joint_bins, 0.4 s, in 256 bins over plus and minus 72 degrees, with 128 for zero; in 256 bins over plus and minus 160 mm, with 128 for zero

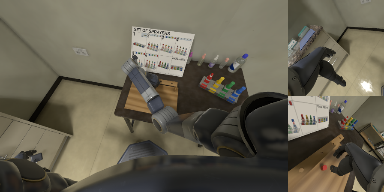R joints -28 35 10 60 -41 -109 109, 500 -148 100, 0 -1 -100, -11 -99 1, 34, tips 15 23 124, 23 71 125, 6 71 125, -10 40 66, -22 39 59. L joints 49 -22 32 130 32 -79 -32, 180 431 164, 0 0 -100, -77 -64 0, 96, tips 15 12 123, 21 -106 124, 4 -106 125, -13 -107 122, -28 -104 102. Torso joints 651. Base. Camera 96 -13 743, 46 -10 -88, -21 -98 0

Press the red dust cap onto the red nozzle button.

126 134 129 106 130 138 142 90 128 128 128 128 128 128 128 128 128 128 128 128 128 128 128 128 128 128 128 128 128 128 255 128 128 128 128 128 128 128 128 128 128 128 128 128 128 128 128 128 128 128
